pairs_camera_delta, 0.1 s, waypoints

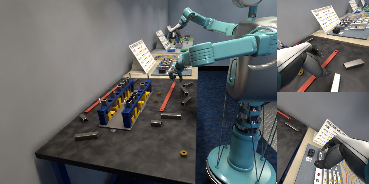R 287 -401 1408, 8 92 39, -79 -18 58, 28, tips 15 17 124, 15 76 125, 6 44 74. L 263 -84 1211, 37 67 65, 70 26 -67, 28, tips 15 -17 124, 15 -76 125, 7 -44 74. Base. Camera 502, -8 -92 -39

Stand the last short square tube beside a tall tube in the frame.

R: position x=+0 y=+0 z=+0 rotation rx=-0.2 ry=+0.2 rz=-0.4 grip=+1 thumb thumb_x=+0 thumb_y=-1 thumb_z=+0 index index_x=+0 index_y=+0 index_z=+0 middle middle_x=+0 middle_y=+0 middle_z=+0 | L: position x=+34 y=+6 z=+24 rotation rx=+5.8 ry=+9.8 rz=-5.6 grip=+1 thumb thumb_x=+0 thumb_y=+0 thumb_z=+0 index index_x=+0 index_y=-1 index_z=+0 middle middle_x=+0 middle_y=+0 middle_z=+0 | base forward=+0 left=+0 turn_left=+0.0
